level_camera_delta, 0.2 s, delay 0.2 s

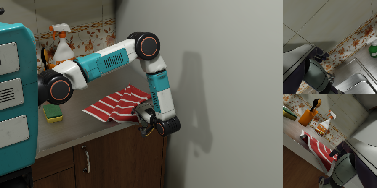R 10 1072 1451, -31 82 49, -43 -58 69, 36, tips 15 10 122, 15 85 122, 6 36 87, -9 31 78, -18 32 70. L -614 777 1558, 0 100 0, 53 0 -85, 93, tips 15 10 122, 21 -103 119, 4 -105 123, -13 -106 119, -28 -102 98. Camera 1086, 2 54 84, 100 -3 0

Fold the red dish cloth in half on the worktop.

R486517517500500500501m500499500r499500499l501501500 L500500500
